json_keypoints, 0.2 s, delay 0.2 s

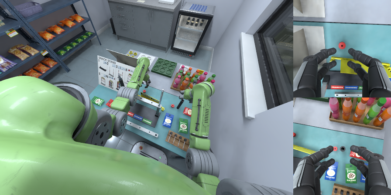R 552 -89 241, 42 8 -90, 20 -98 0, 39, tips 19 -28 147, 18 28 146, -18 28 146, -18 -27 146. L 614 280 122, 0 0 -100, -1 -100 0, 28, tips 18 22 147, 18 -22 146, -18 -22 147, -18 22 147. Base. Camera 96 28 851, 47 21 -86, 40 -92 0
{"right": {"points": [501.2, -99.5, 349.7, 545.9, -60.2, 241.4, 557.7, -118.4, 241.4], "thumb": [18.5, -27.8, 146.8], "index": [18.4, 27.5, 146.4], "middle": [-18.4, 27.9, 146.1], "ring": [-18.4, -27.2, 146.2]}, "left": {"points": [614.0, 279.9, 242.3, 614.1, 255.7, 122.4, 614.5, 303.5, 122.3], "thumb": [18.3, 21.9, 146.7], "index": [18.4, -22.0, 146.4], "middle": [-18.4, -21.9, 146.7], "ring": [-18.4, 21.7, 146.7]}, "base": [0.0, 0.0, 0.000]}

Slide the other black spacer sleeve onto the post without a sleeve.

{"right": {"points": [501.2, -99.8, 316.3, 545.9, -60.5, 207.9, 557.7, -118.7, 208.0], "thumb": [18.5, -28.0, 146.8], "index": [18.4, 27.7, 146.4], "middle": [-18.4, 28.1, 146.1], "ring": [-18.4, -27.6, 145.9]}, "left": {"points": [614.5, 280.0, 209.3, 614.7, 255.9, 89.4, 615.0, 303.5, 89.3], "thumb": [18.3, 22.1, 146.8], "index": [18.4, -21.6, 146.5], "middle": [-18.4, -22.3, 146.9], "ring": [-18.4, 22.1, 146.8]}}
